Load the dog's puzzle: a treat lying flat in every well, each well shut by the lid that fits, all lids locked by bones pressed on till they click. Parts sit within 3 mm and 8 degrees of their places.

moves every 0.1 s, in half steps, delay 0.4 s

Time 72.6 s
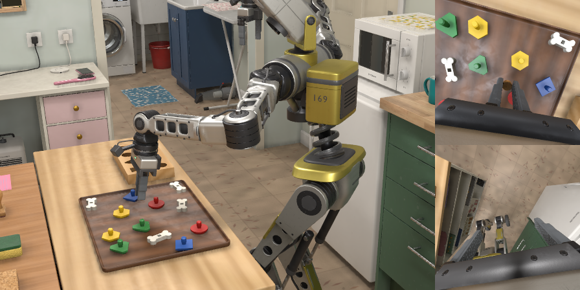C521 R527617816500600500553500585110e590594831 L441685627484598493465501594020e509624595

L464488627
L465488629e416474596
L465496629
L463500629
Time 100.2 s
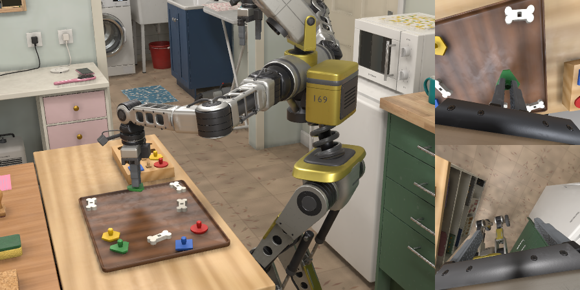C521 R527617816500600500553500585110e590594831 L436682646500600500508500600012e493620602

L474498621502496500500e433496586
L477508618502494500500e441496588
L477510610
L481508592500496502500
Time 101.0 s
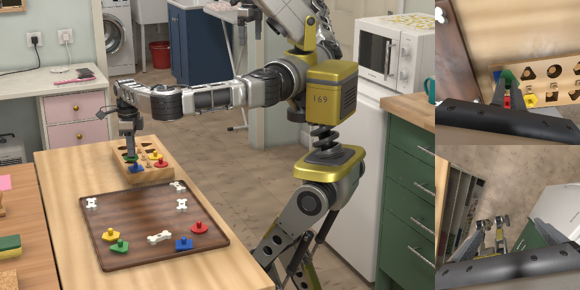C521 R527617816500600500553500585110e590594831 L425680698501600500501500600012e462620636

L500500500
hold
L500510500
L500530498
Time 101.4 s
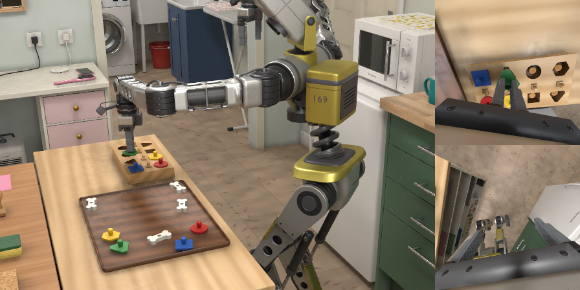C521 R527617816500600500553500585110e590594831 L423681709500600499500501600012e458621646

L500538498500498500500
L500530498
L498518500
L500514500
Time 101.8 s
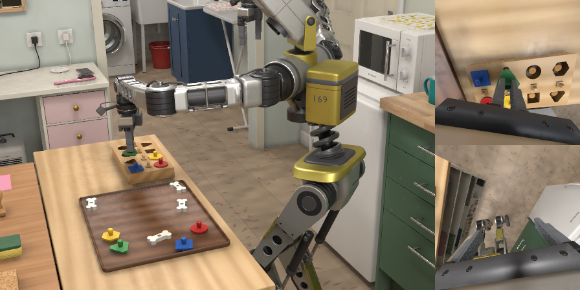C521 R527617816500600500553500585110e590594831 L423682709500600500500500600012e458621646

L500510500
hold
hold
L500502500500500500517
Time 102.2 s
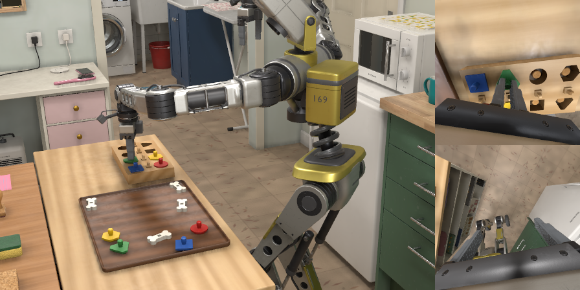C521 R527617816500600500553500585110e590594831 L423688708500600500499500600012e458623646

hold
hold
hold
L500496500
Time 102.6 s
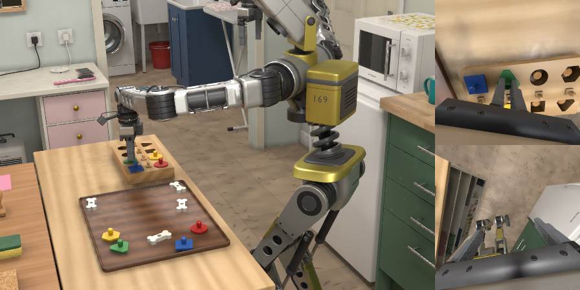C521 R527617816500600500553500585110e590594831 L423689708500600500499500600012e458624646

L500476500
L499458496
L500468475
L501488449500500502500
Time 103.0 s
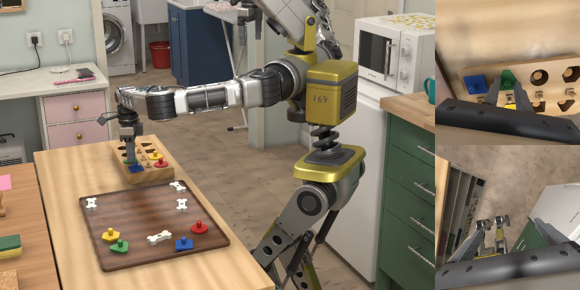C521 R527617816500600500553500585110e590594831 L423690708500600500499500600029e458624646

L501496416499500504500
L503494391501500504500
L502492377501500504500
L502494369499500506500
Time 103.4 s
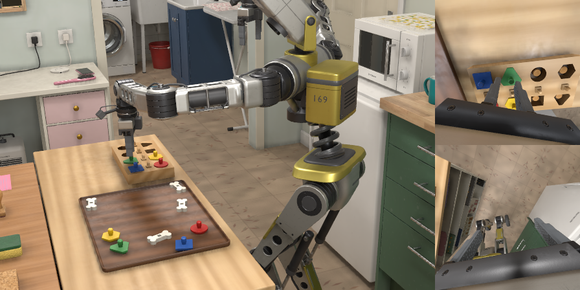C521 R527617816500600500553500585110e590594831 L423684706500600500499500600029e459622644

L503504367499500506500
L503512367501500504500
L501512366499500504500
L501510366499500506500
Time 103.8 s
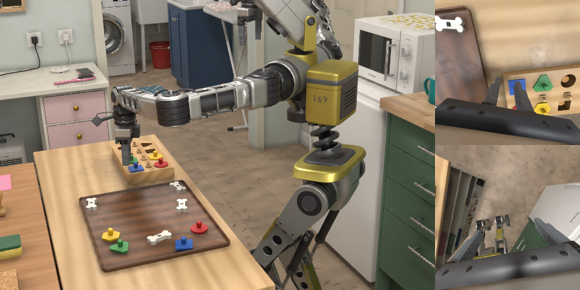C521 R527617816500600500553500585110e590594831 L423682681496600500499500600029e468621626

L503510367499500506500
L503512367499500506500e564498458
Re498500500 L501514366500500506500e560502468
L503516367500500506500e552502474
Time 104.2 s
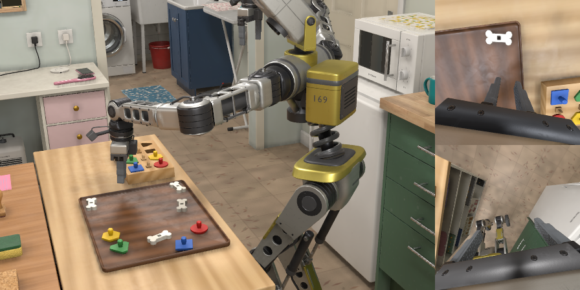C521 R527617816500600500553500585110e590594831 L424684651492600500499500600029e483621609

L503516375499500506500e542498482
L502516385499500506500e526500488
L501512407e517500492
L501510432499500504500e507500496
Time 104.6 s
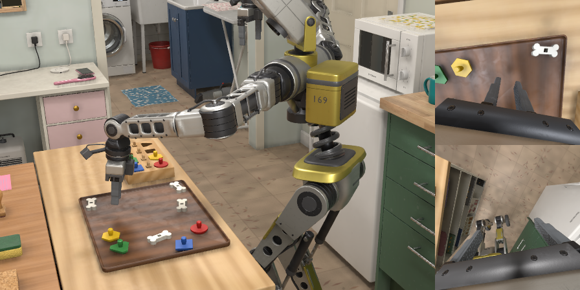C521 R527617816500600500553500585110e590594831 L424687622487599501499499600029e497620599

L501506465e503500497
Le502500499
L500498500
hold
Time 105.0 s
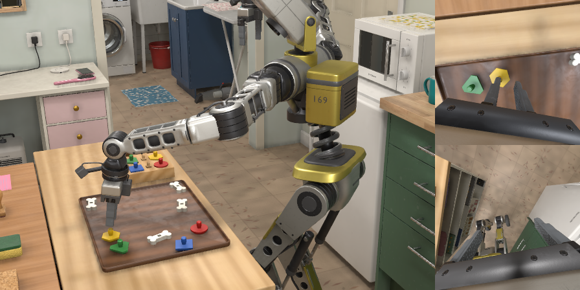C521 R527617816500600500553500585110e590594831 L425690599484599500499500600029e504620597

L500502500
L500514500
L500524502
L500524502
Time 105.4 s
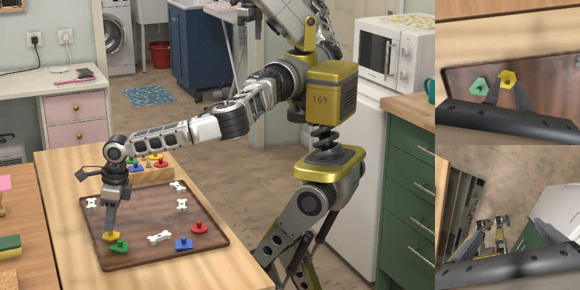C521 R527617816500600500553500585110e590594831 L425690596483598500499500600029e505620596

L500516500
L500508500
hold
hold
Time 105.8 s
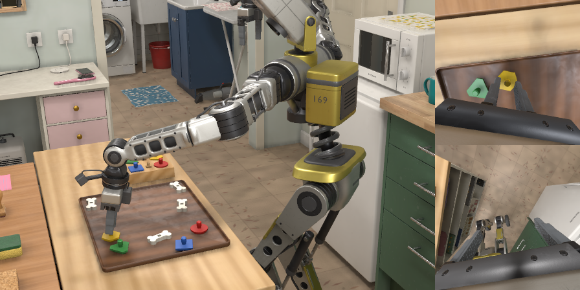C521 R527617816500600500553500585110e590594831 L425694596483598500499500600029e504620597

L500500500
L500500500500500500471
hold
hold
hold
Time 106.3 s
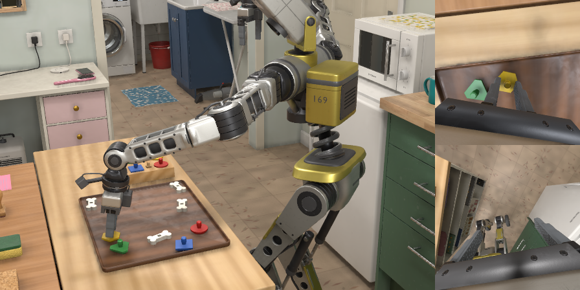C521 R527617816500600500553500585110e590594831 L425695596483598500499500600029e503620597

L500494500
L500470500
L499448504
L498454526500498500500
L495474552500496500500
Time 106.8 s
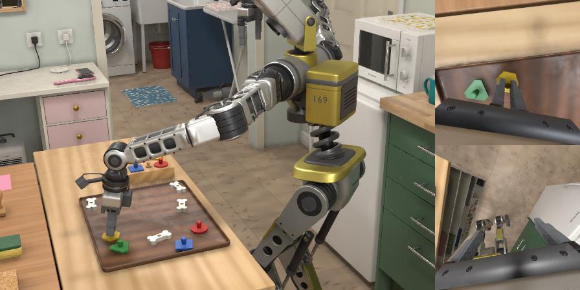C521 R527617816500600500553500585110e590594831 L425695596483598500499500600012e503620597

L491486584500494498500e485504502
L489486609500492498500e473504510
L487486627500492500500e461502517
L487488633500492500500e451502523
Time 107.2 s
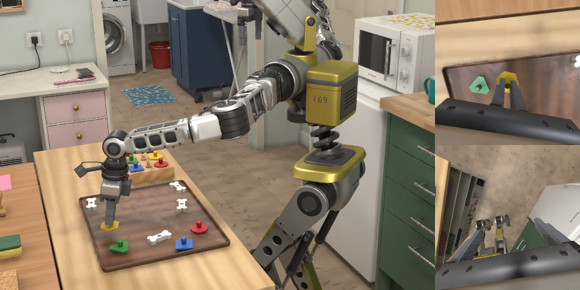C521 R527617816500600500553500585110e590594831 L425687599482598500498500600012e505619596

L487488635500490500500
L486488637502490500500
L488490637502490500500
L488490637500490500500
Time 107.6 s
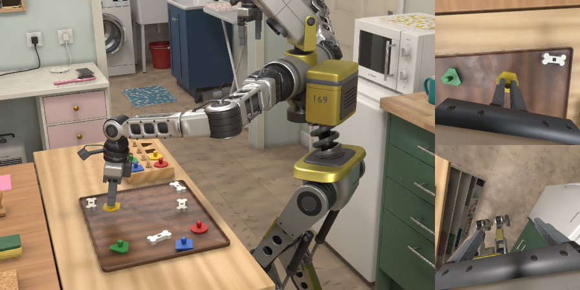C521 R527617816500600500553500585110e590594831 L422684621483599499493500600012e499620599

L488484637500492498500
Re502500500 L487480635500492500500e424492580
L487486635502490500500
L487494635502490500500
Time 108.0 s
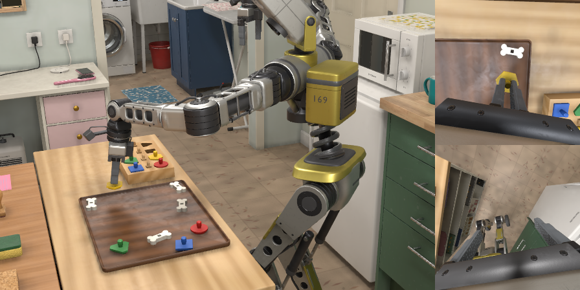C521 R527617816500600500553500585110e590594831 L419681651483598498486500599012e485621607

L486504637500490500500
L486504637500490500500
L486504637500492500500
L487504635501492502500
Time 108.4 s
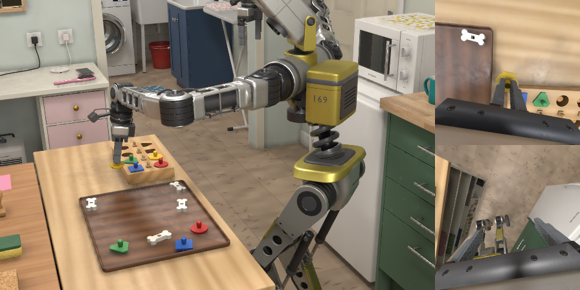C521 R527617816500600500553500585110e590594831 L417678681483599496479500598012e469620624

L488508629501492502500
L489508617501492502500
L491506593500494500500
L494502566500496500500
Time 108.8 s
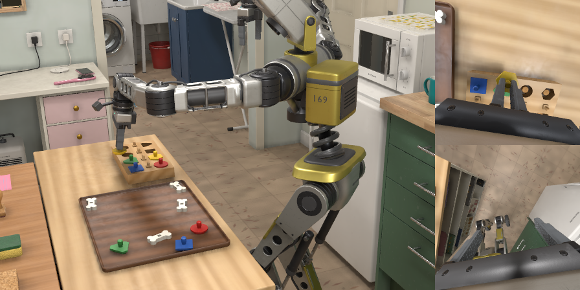C521 R527617816500600500553500585110e590594831 L414679710485599495472501596012e457621650

L495500536
hold
hold
hold
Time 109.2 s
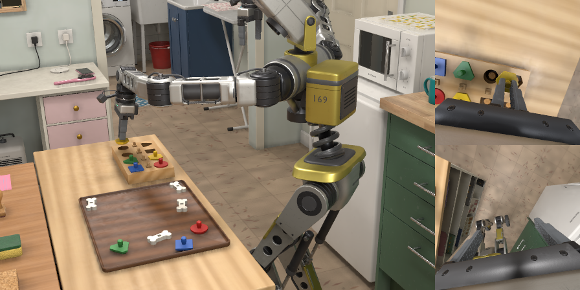C521 R527617816500600500553500585110e590594831 L412680736485599494466501594012e456622676

L498522500
L498540500
L500540500500500502500
L500526500
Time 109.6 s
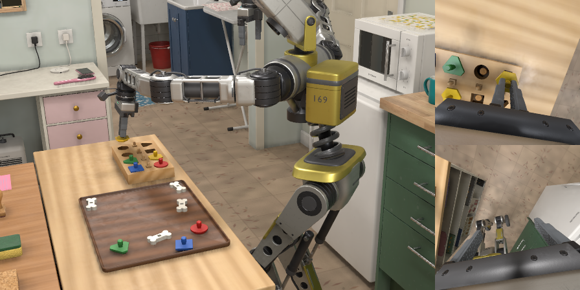C521 R527617816500600500553500585110e590594831 L411680740484599494465500594012e457622682

L500516500
L500510500
L500508500
L500502500
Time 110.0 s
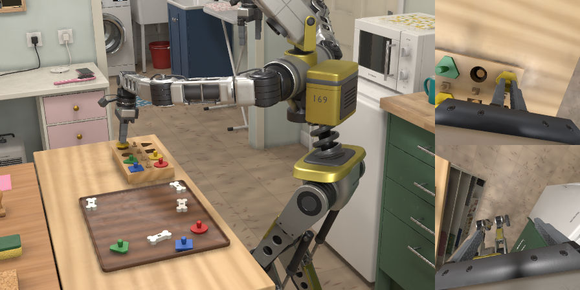C521 R527617816500600500553500585110e590594831 L411686740484599494465500594012e457625682

hold
hold
L500502500500500500517
hold
hold
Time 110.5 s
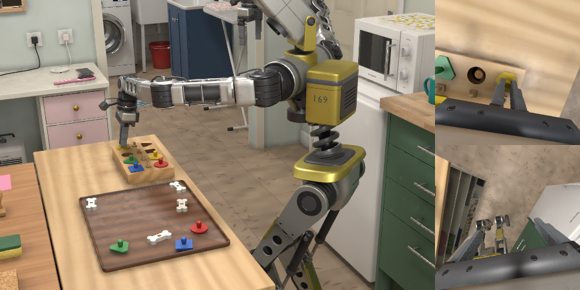C521 R527617816500600500553500585110e590594831 L411689740483598494465500594012e458626682

hold
L500488500
L500466500
L507462487500500498500
L518480468501500496500
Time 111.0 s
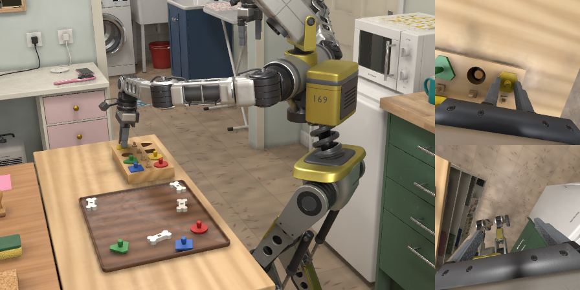C521 R527617816500600500553500585110e590594831 L411689740484598494465500594029e457627682

L530494439501498494500e491490419
L544498416504500491500e494492391
L554498398505500489500e502492377
L559496387503500488500
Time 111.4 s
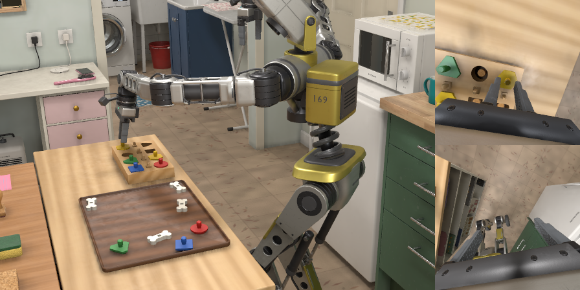C521 R527617816500600500553500585110e590594831 L412684739484598494465500594029e457624680

L560492383503500488500
L563494382503500486500
L565498382503500486500
L563496382503500486500
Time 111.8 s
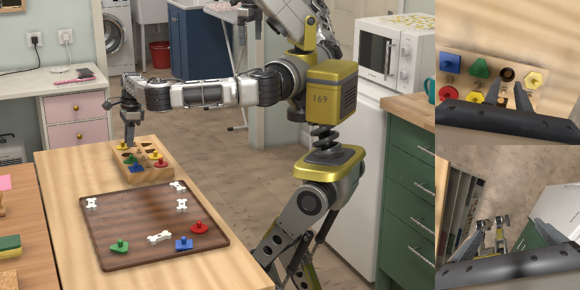C521 R527617816500600500553500585110e590594831 L421683722489599496465499594029e456622659

L563500382503500486500
L563512382503500486500
L563518382503500486500
L563514382503500486500
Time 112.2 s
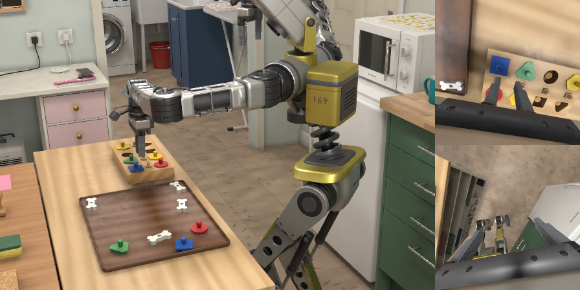C521 R527617816500600500553500585110e589594831 L434682697497600499465500594029e464622631

L563510382505500489500
L563510382505500489500
L563510382503500486500
L562510384503500486500e603488466
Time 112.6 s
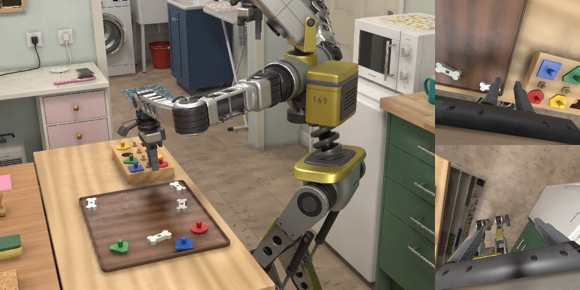C521 R527617816500600500553500585110e589594831 L448683671507600503465500594029e482622609

L562512384503500488500e603490476
L560512383503500488500e592490486
L560512385503500488500
L558512393503500488500
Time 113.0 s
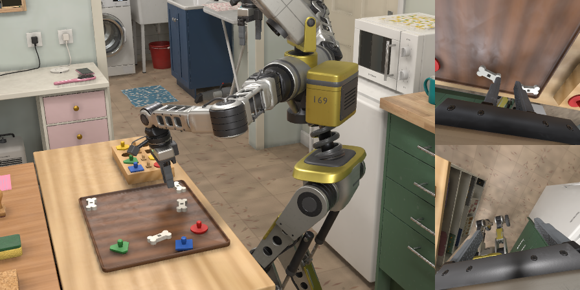C521 R527617816500600500553500585110e589594831 L461686645515599506465499594029e507618596

L550510409502502490500
L536508429502502492500e535496501
L521506456
L509502482
